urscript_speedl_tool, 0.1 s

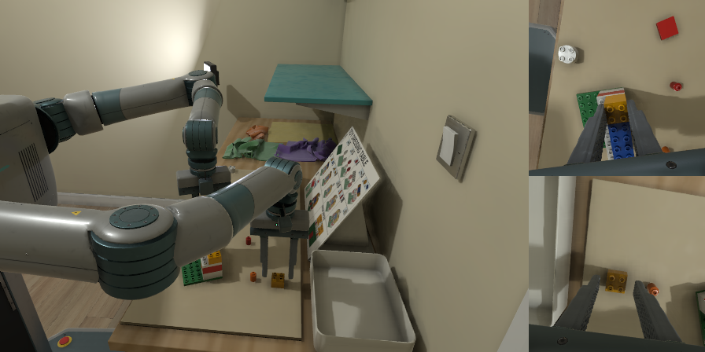R 41 555 614, 0 100 0, -100 0 9, 52. L -146 509 731, 0 100 0, 95 0 31, 31. Base. Camera 1384, 1 44 90, 100 -2 0

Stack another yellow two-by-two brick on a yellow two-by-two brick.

speedl(in_tool([0.002, -0.006, 0.046, 0.00, 0.00, 0.00]), a=5) # right
rq_move(152) # right
speedl(in_tool([0.000, 0.002, -0.009, 0.00, 0.00, 0.00]), a=5) # left
rq_move(214) # left
set_base([0.000, 0.000, 0.00])
